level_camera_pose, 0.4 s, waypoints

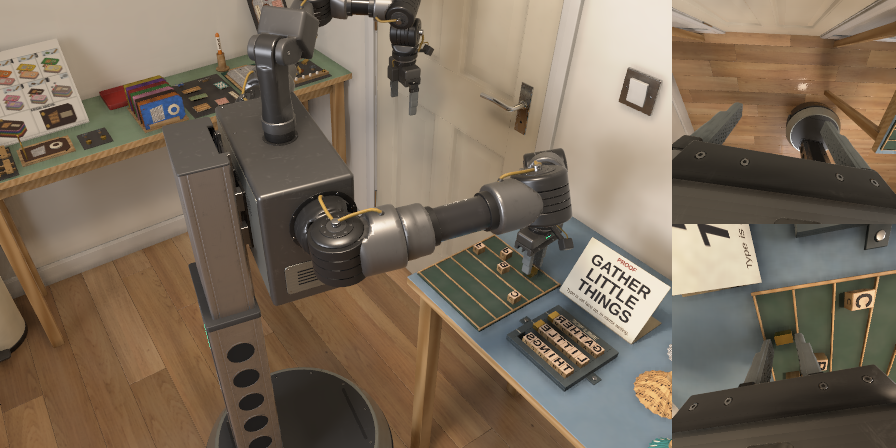R 437 1038 1094, 0 100 0, -80 0 -60, 31. L 159 845 1587, 0 100 0, 36 0 -93, 110. Base. Camera 1070, -3 63 78, 100 4 0
R609759523500600500420500440031 L540711647500600500536500407110 B500500500

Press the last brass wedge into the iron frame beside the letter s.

R609762524500600500420500440031
